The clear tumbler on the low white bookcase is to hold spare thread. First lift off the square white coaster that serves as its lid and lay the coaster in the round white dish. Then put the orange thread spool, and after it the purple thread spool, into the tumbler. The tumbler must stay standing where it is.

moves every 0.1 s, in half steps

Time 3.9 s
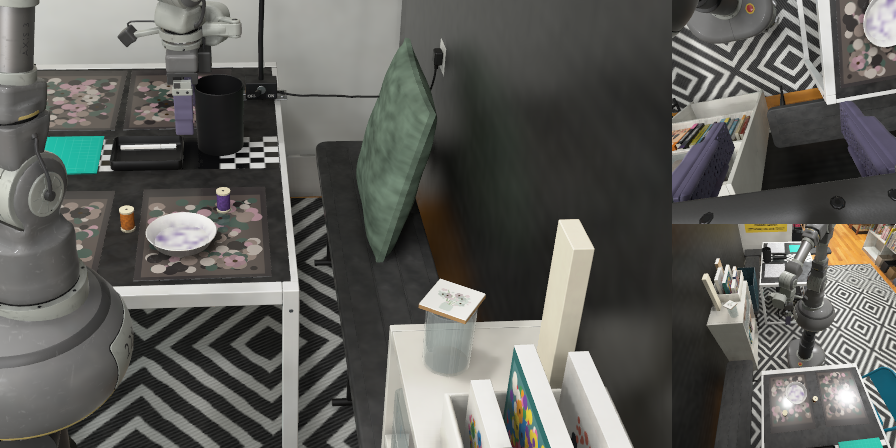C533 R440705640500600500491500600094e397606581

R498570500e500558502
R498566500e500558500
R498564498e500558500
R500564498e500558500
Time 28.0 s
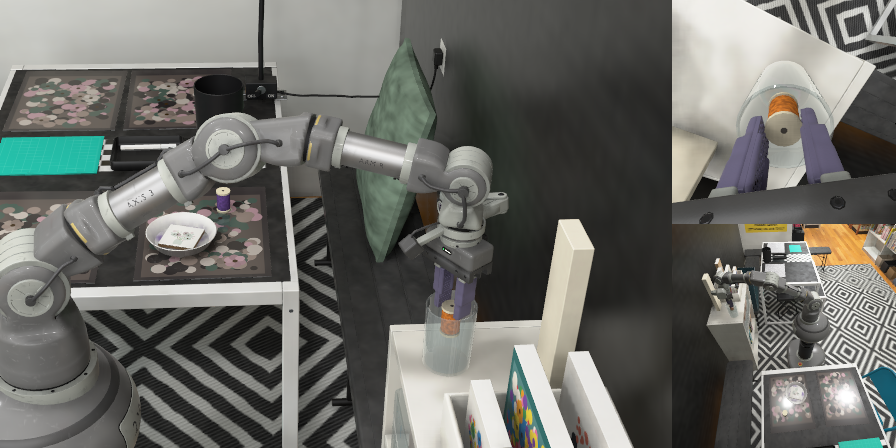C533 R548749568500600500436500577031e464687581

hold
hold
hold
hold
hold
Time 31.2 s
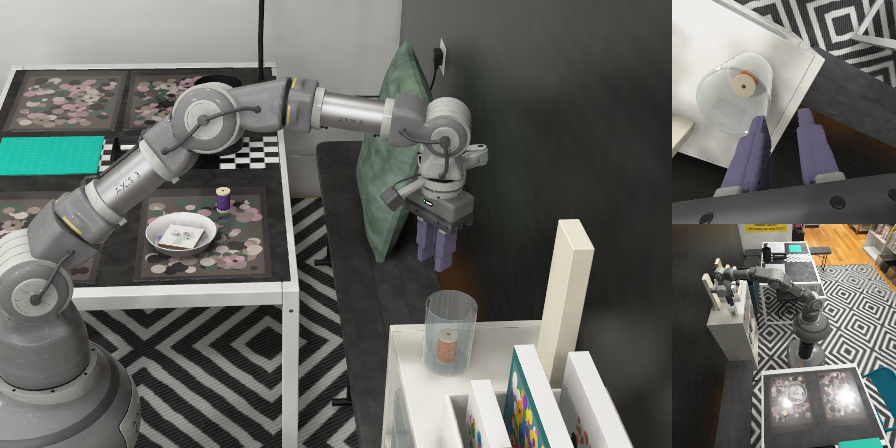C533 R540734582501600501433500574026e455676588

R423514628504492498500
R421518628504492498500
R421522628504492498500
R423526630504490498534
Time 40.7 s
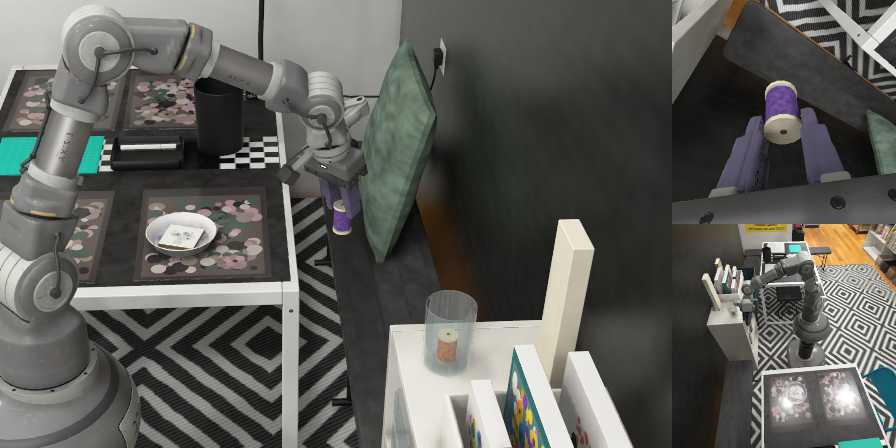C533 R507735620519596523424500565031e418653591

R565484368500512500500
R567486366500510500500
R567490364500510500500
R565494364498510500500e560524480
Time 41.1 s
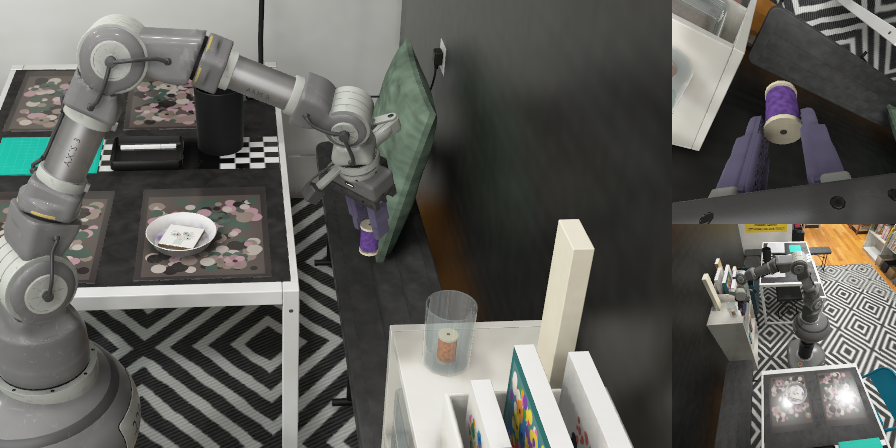C533 R519731597520596521429499570031e426655587

R565498366498510498500e564528478
R565500366498510498500e568534474
R565504366500510498500e572538466
R561506370500510498500
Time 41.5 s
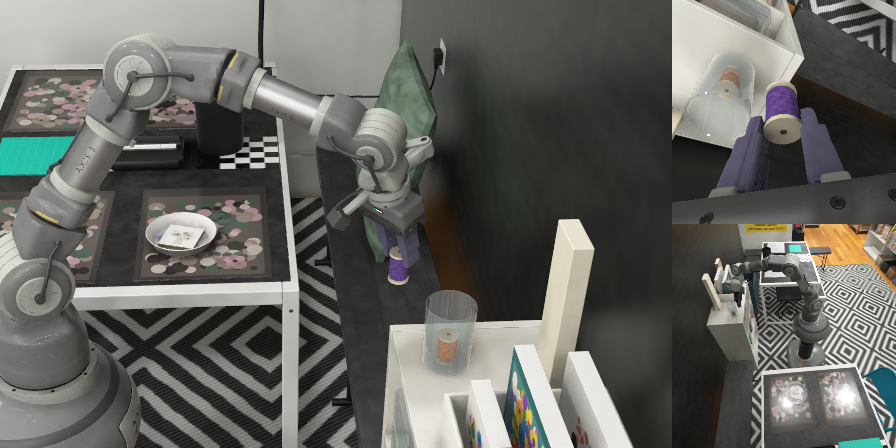C533 R530730576521596520432500574031e436660583

R551508390500508498500
R539506414500506498500
R524506446
hold
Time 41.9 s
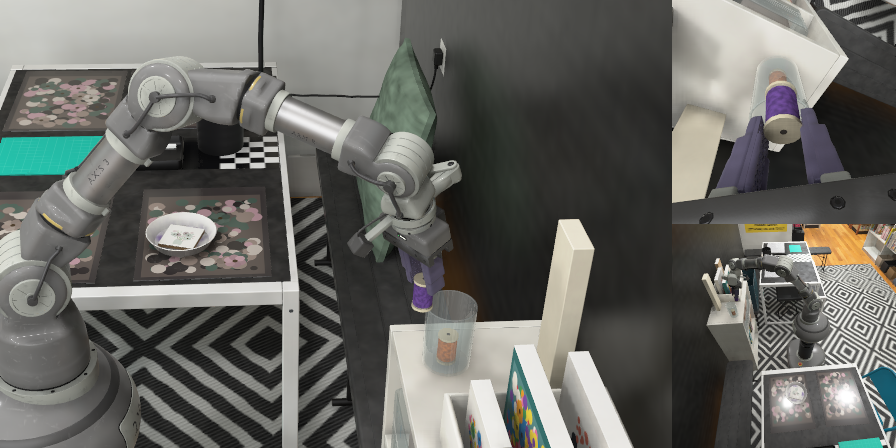C533 R537731562522596519435500576031e445665578

hold
hold
hold
R518510514
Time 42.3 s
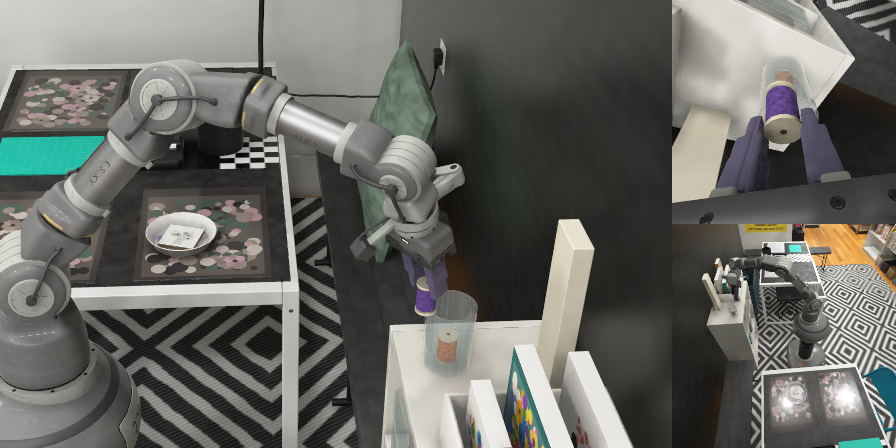C533 R538731560523595519435500576031e445665577

R538516532500502502500
R558530548
R564544554
R550564542
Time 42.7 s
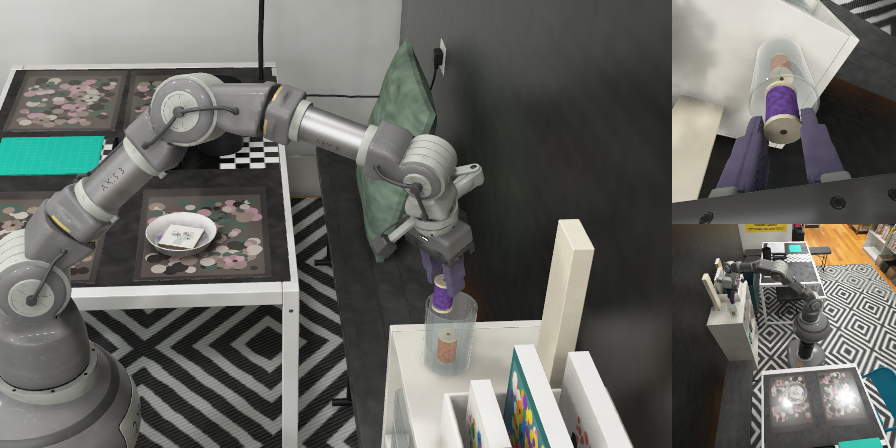C533 R546735567521596519436499577031e451670579

R528576524
R512574510
R502562502
R500550502e508510510
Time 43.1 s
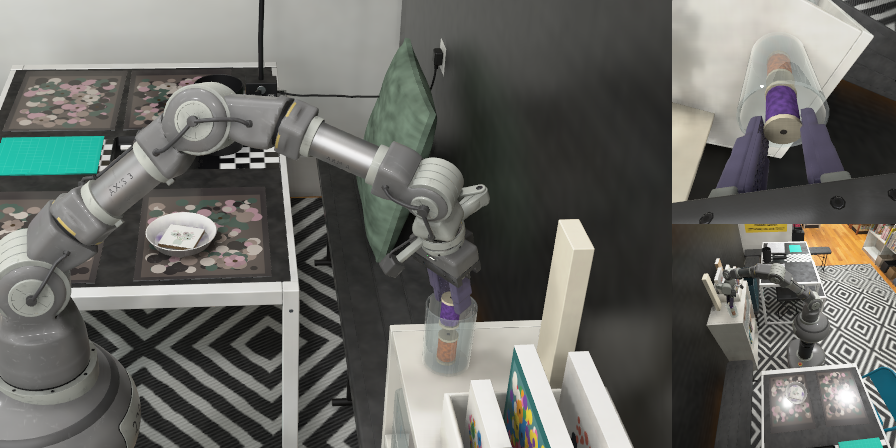C533 R548744569522596519436500577031e455674580

R500542500
R500530500
R500518500500500500514
R498510500500500500504
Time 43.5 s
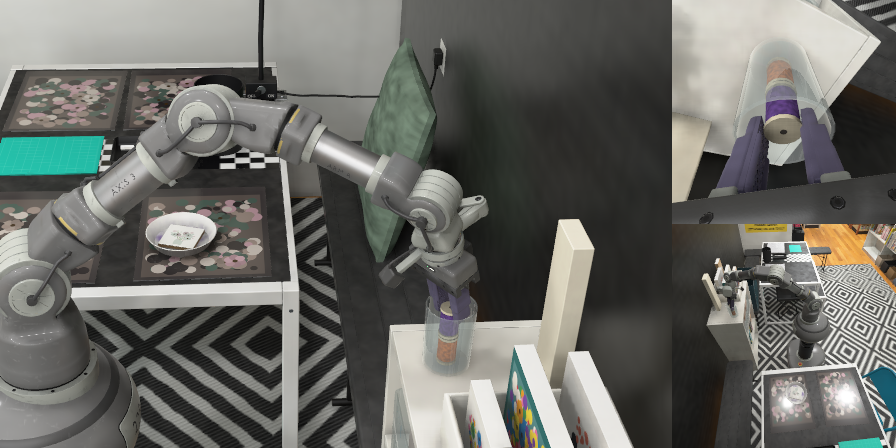C533 R548749569522596519436500577031e456676581

hold
hold
hold
hold
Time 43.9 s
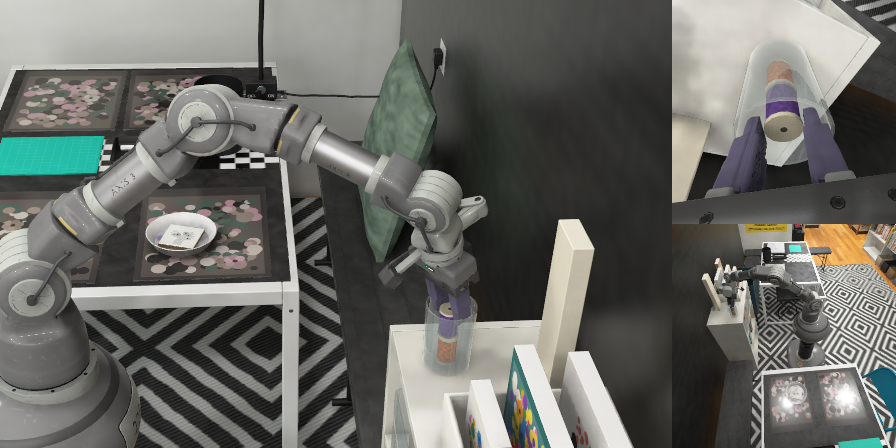C533 R548749569522596519436500577035e456676581

hold
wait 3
R500484500
R500464500
R498440500
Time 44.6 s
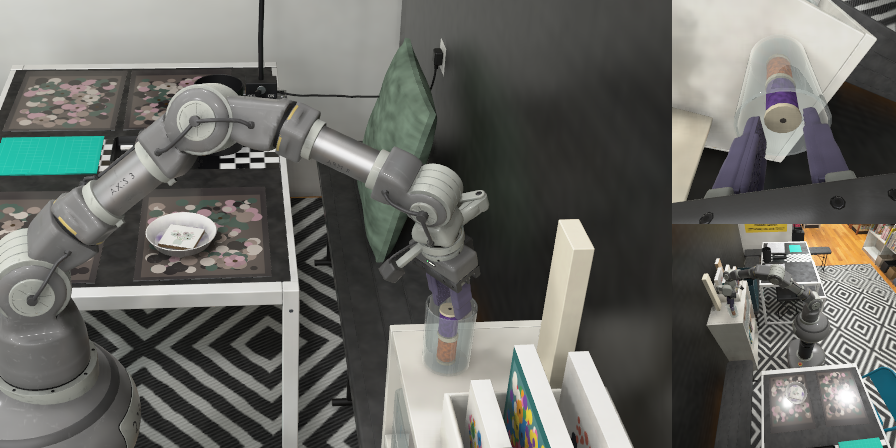C533 R548746569522596519436500577035e456675581

R490428500
R466420500
R438422500500500500540
R410436501500500500540
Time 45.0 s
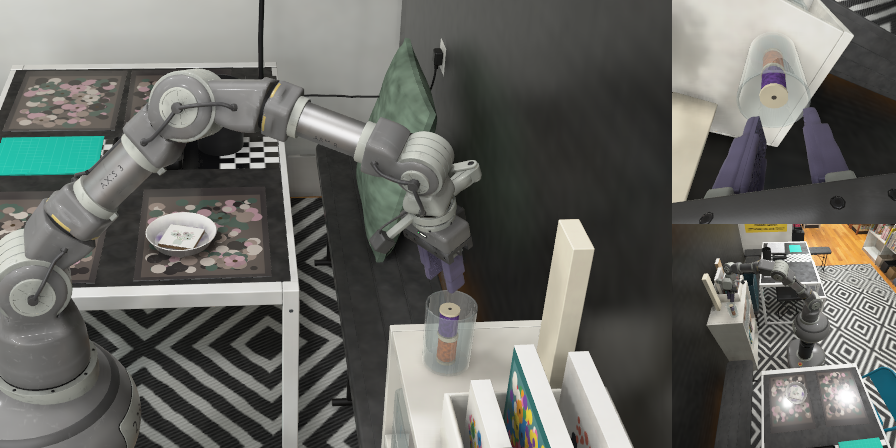C533 R543732569523596519436500577035e450670580

R394458503500500500540
R400480503500500502540e410438509
R418492502500500502540
R448500500500500502521
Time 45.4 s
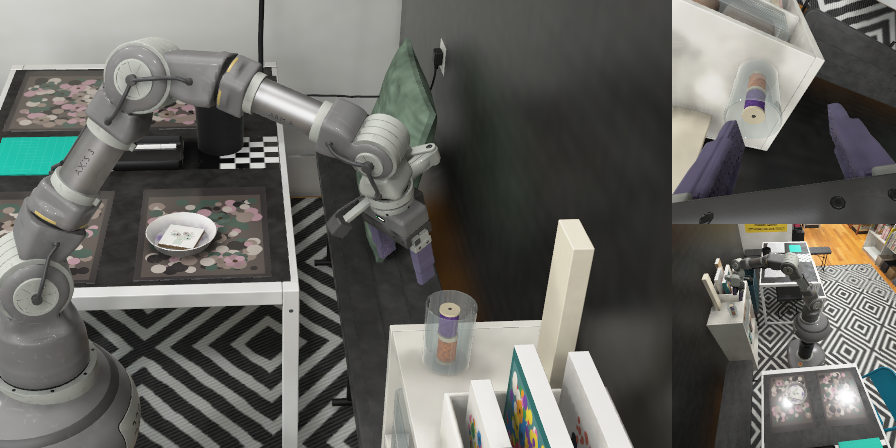C533 R528728569523596519436500577075e436659581

R472504500
hold
hold
hold
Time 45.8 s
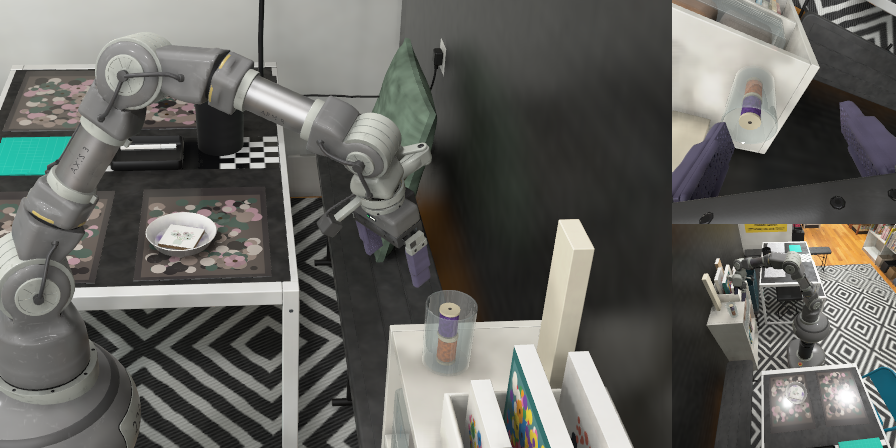C533 R526727569522596519436500577094e433657581

hold
hold
hold
hold
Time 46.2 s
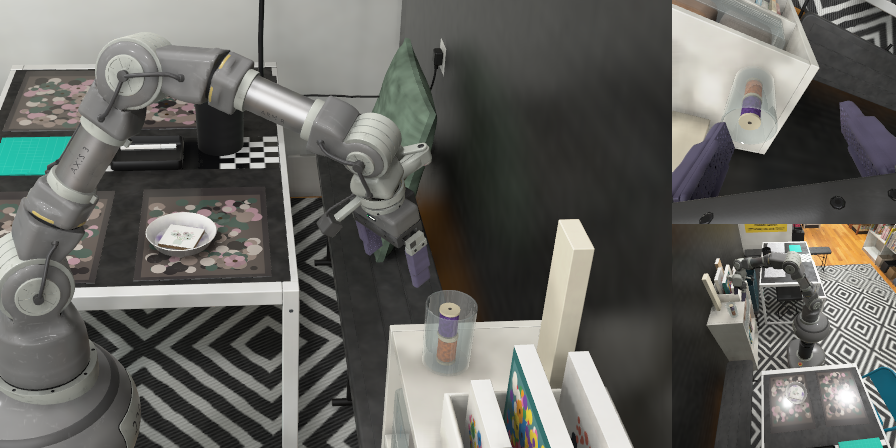C533 R526728569522596519436500577094e433657581

hold
hold
hold
hold
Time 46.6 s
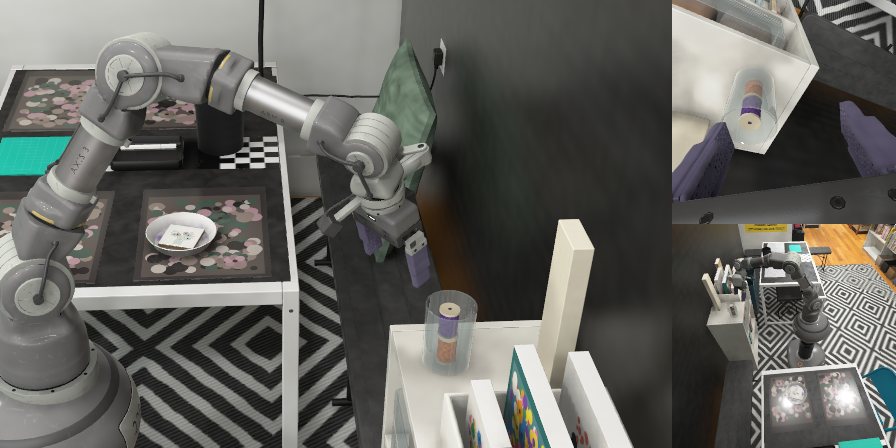C533 R526728569522596519436500577094e433657581

done
